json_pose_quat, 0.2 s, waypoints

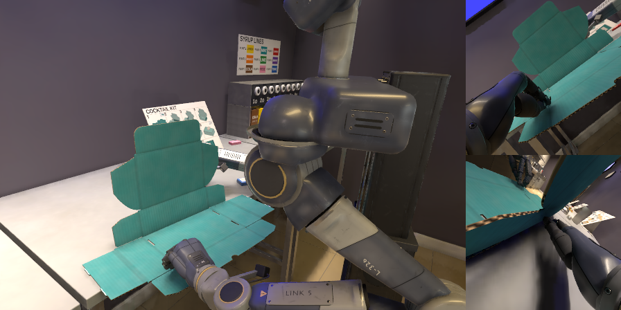R 464 -129 866, 2 35 -94, 7 93 35, 29, tips 55 104 75, 27 143 97, 4 154 102, -18 145 97, -40 122 85. L 303 154 903, 58 -38 -72, -60 39 -70, 0, tips 12 -49 122, 21 -47 124, 4 -53 127, -13 -51 121, -28 -53 110. Base. Camera 10 665 1368, 32 -90 -31, -94 -35 4
{"right": {"position": [0.464, -0.129, 0.866], "rotation": [0.003, 0.034, 0.983, 0.180], "gripper": 0.029, "thumb": [0.055, 0.104, 0.075], "index": [0.027, 0.143, 0.097], "middle": [0.004, 0.154, 0.102], "ring": [-0.018, 0.145, 0.097], "little": [-0.040, 0.122, 0.085]}, "left": {"position": [0.303, 0.154, 0.903], "rotation": [0.179, -0.442, 0.815, -0.330], "gripper": 0.000, "thumb": [0.012, -0.049, 0.122], "index": [0.021, -0.047, 0.124], "middle": [0.004, -0.053, 0.127], "ring": [-0.013, -0.051, 0.121], "little": [-0.028, -0.053, 0.110]}, "base": [0.000, 0.000, 0.000]}

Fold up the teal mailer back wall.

{"right": {"position": [0.460, -0.131, 0.863], "rotation": [0.003, 0.043, 0.986, 0.163], "gripper": 0.030, "thumb": [0.056, 0.104, 0.075], "index": [0.028, 0.144, 0.096], "middle": [0.004, 0.153, 0.102]}, "left": {"position": [0.299, 0.171, 0.902], "rotation": [0.177, -0.437, 0.817, -0.331], "thumb": [0.016, -0.052, 0.121], "index": [0.020, -0.046, 0.124], "middle": [0.004, -0.048, 0.124]}}
